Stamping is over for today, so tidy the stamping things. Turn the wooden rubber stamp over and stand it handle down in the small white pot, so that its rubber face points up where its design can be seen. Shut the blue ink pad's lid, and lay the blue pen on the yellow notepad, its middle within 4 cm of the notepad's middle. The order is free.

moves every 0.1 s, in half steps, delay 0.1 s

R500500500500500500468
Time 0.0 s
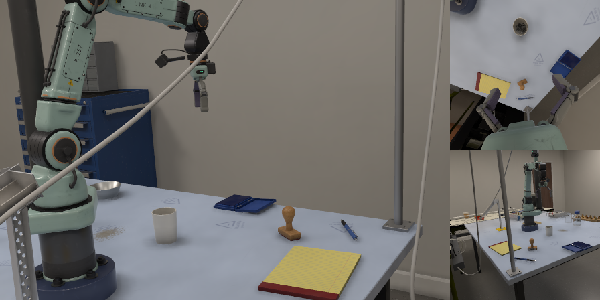C511 R484535550500600500481500598092e436472503

R522510500505498487500
R556528499514492467500
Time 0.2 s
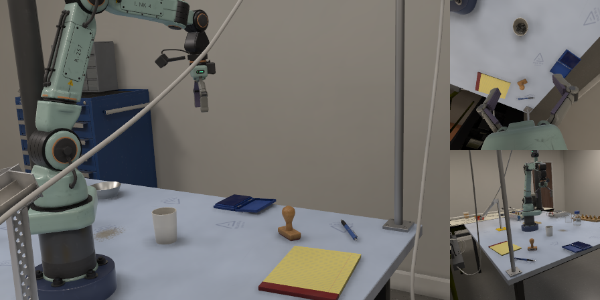C511 R484535550500600500481500598091e436472503

R589554493520488450500
R604580484522486442500
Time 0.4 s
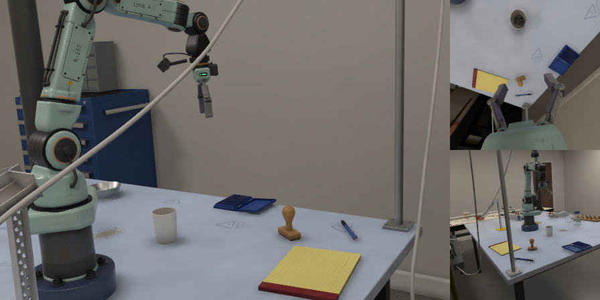C511 R488537550508600504479498598062e436472503

R606600474520488439500
R601614465519488443500
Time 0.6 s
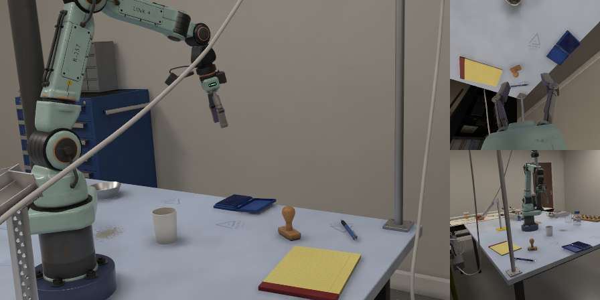C511 R496543549523597510475495597060e435472503

R596622461518488445500
R588626460517490447500
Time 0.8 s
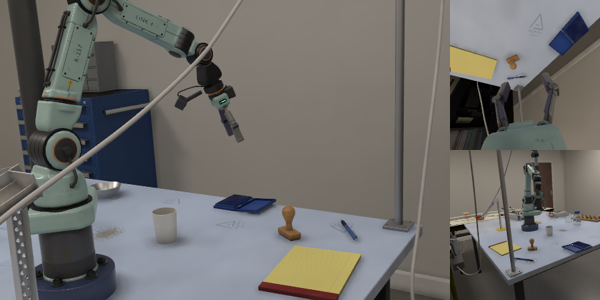C511 R504552546536592516472494596060e437472503

R579632459516490444500
R571636458517490442500
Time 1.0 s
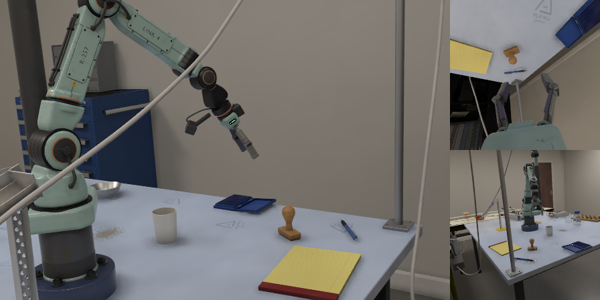C511 R511562544548585521468494595060e441474506

R555626460516490446500
R536608465513492451500
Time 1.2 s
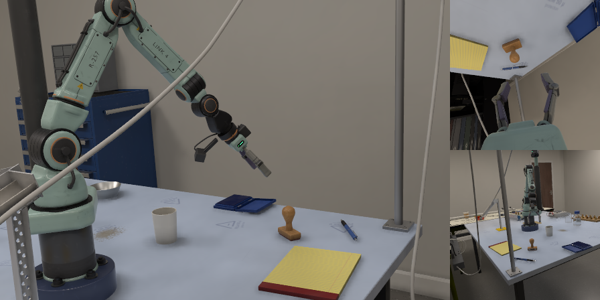C511 R517572541560576527465495593060e448478509

R519580475511494463500
R507554483506498474500
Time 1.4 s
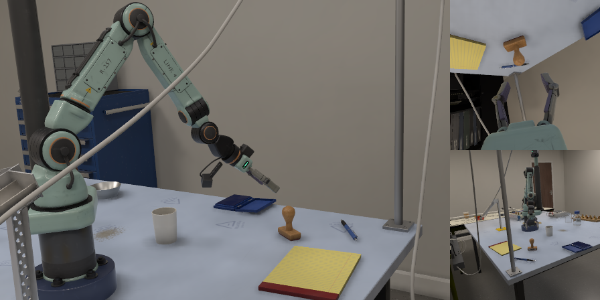C511 R520580538568567531462496592060e455484513

R502532490504498484500
hold
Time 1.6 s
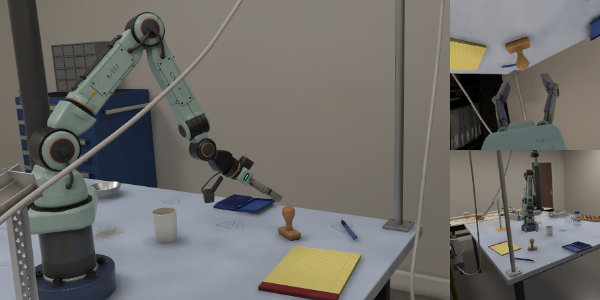C511 R520584537572561532461497592060e460489516

hold
hold
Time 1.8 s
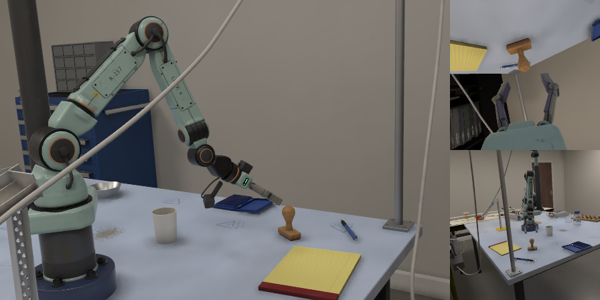C511 R520586537573560533461498592060e462491517

hold
R504504502
R517520507
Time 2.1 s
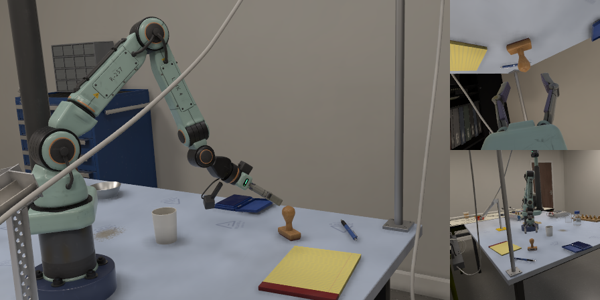C511 R520586536573559533461498592060e462492517

R533538515
R544550520
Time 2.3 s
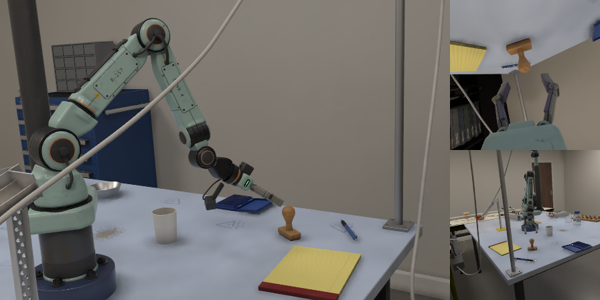C511 R522587537573560533461498592060e462492517

R547554522
R542546519
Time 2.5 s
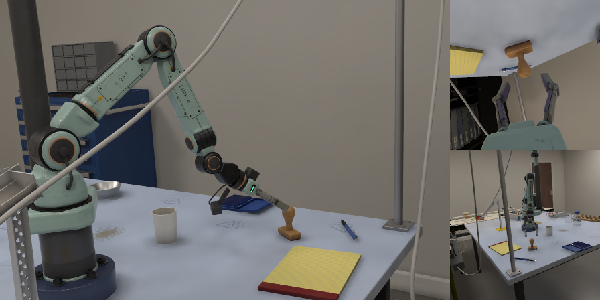C511 R525591539573560533461498592060e465496519

R534536516
hold
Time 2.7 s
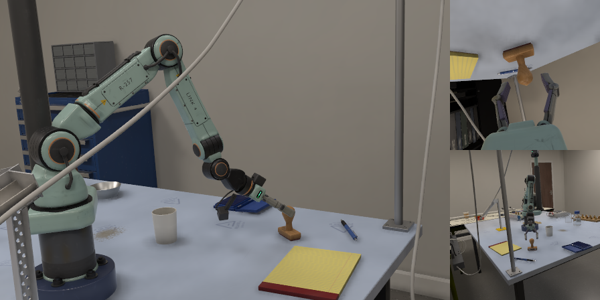C511 R528595540573560533461498592060e468500520

R511510505500502500500
hold
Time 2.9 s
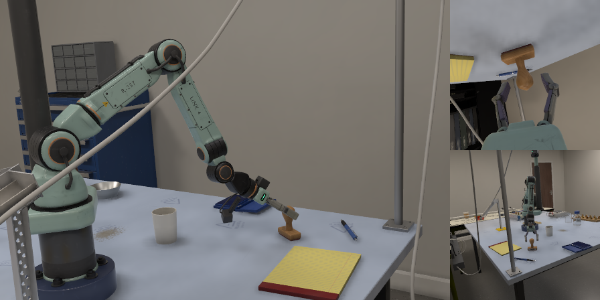C511 R530597541573560533461498592060e469503521

R502502501
hold
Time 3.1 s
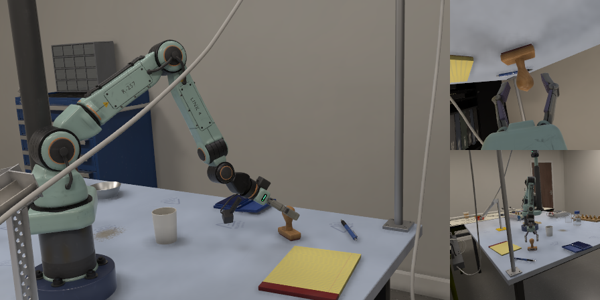C511 R530597541574560532461498592060e470503521

R500500500502500501460
R500500500502500501460
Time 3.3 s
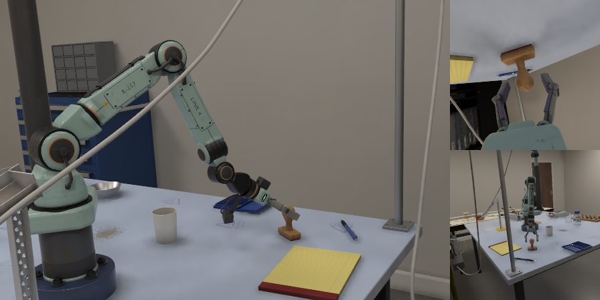C511 R530597541574560532461498592060e470503521

R500500500500500500460
R500500500500500500460
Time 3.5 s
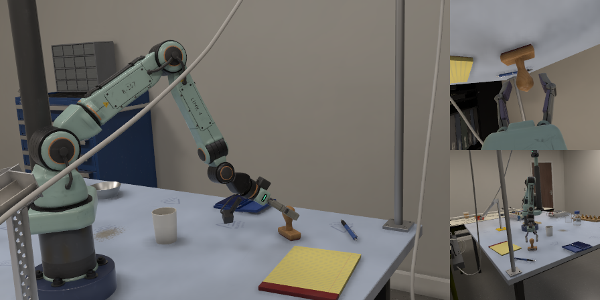C511 R530597541573560533461497592046e470503521

R500500500500500500462
hold
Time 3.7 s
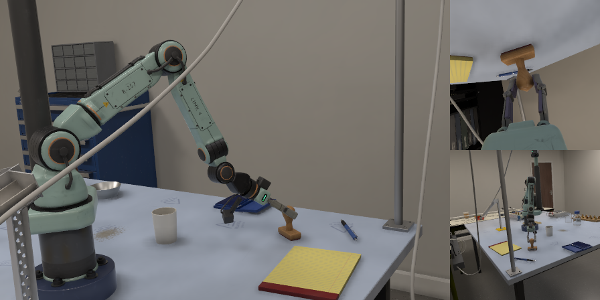C511 R530597541573560533461497592030e470503521

hold
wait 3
R501466498511506520500
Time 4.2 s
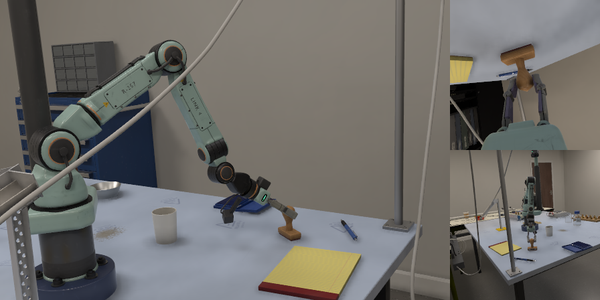C511 R530597541573559533461497592029e470503521

R499434497524514542500
R500416496538526565500
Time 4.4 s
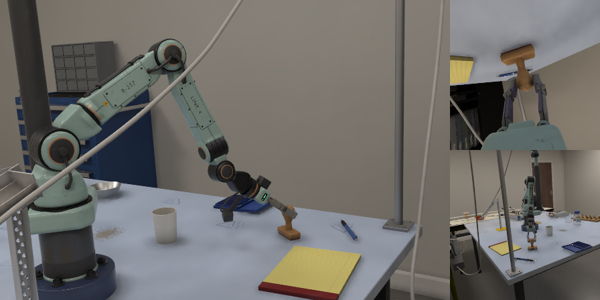C511 R530595541571562533463493593029e470503520

R497426497545532579500
R498446495545540590500
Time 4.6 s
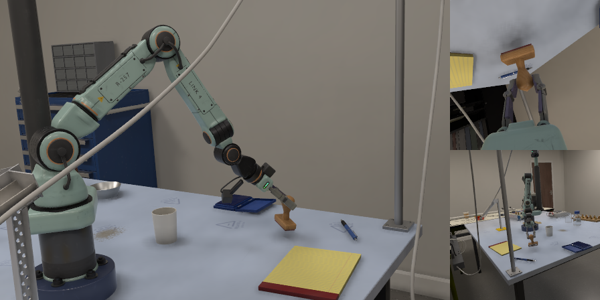C511 R530589541562570535472478594029e468496515

R496466494543544595500
R497486492538548598500
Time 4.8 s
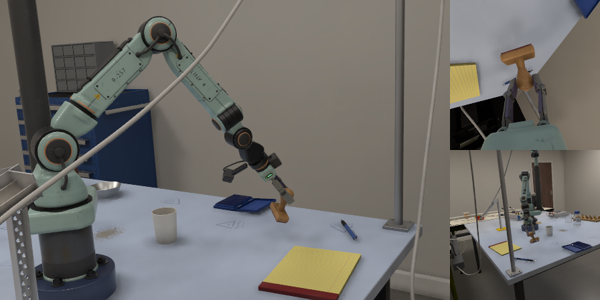C511 R530585540548579538489462592029e467492509

R497502492533552600500
R496520490526554601500
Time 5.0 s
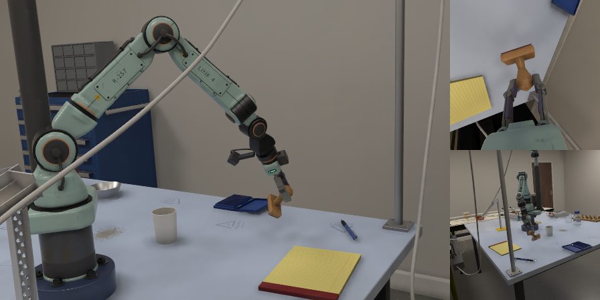C511 R530584540532585542512453587029e469492504

R496534490521554602500
R496550490512554602500
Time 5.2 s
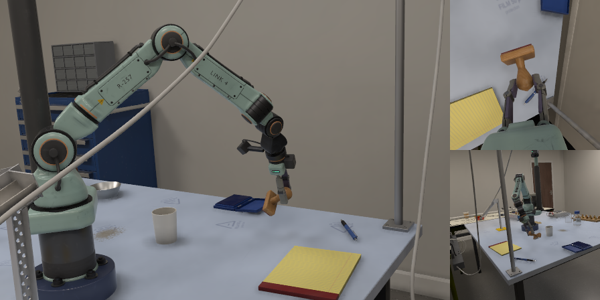C511 R530585540514589544537454581029e474496500

R497564490508554603500
R497584490501550598500
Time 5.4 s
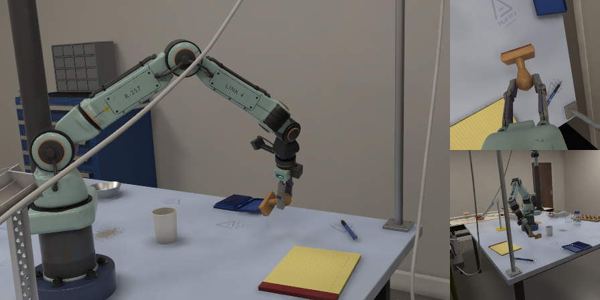C511 R529589539496588546559464573029e480503496

R499598491498544585500
R499594493497532561500
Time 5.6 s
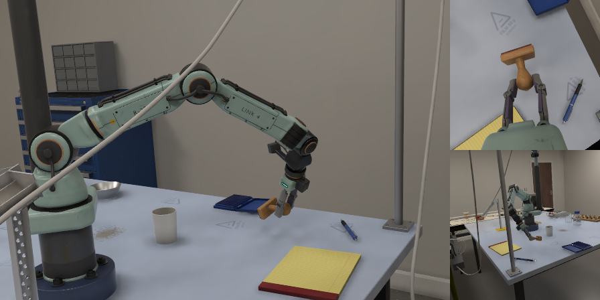C511 R529595538479585548575482564029e486515492

R499580493496520537500
R499552497
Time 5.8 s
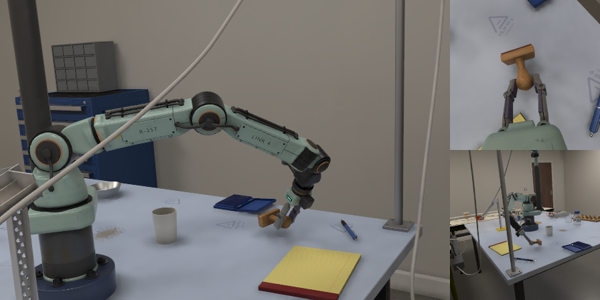C511 R529603538469581549582496557029e490529490

hold
R500510500
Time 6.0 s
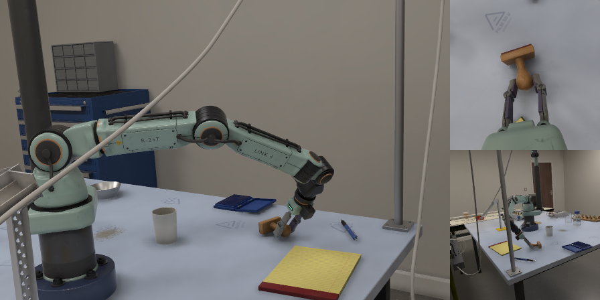C511 R529607538467581549583500555029e491536490

hold
hold
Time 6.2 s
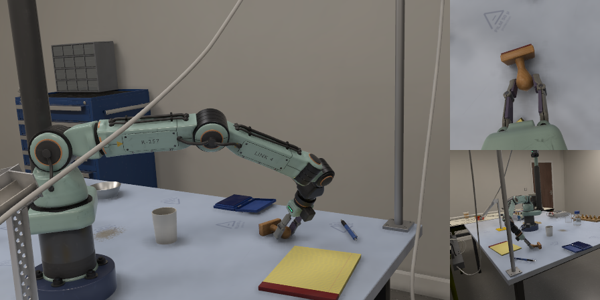C511 R529608538467581549584501555029e491537490

R500500500500500500521
hold
hold
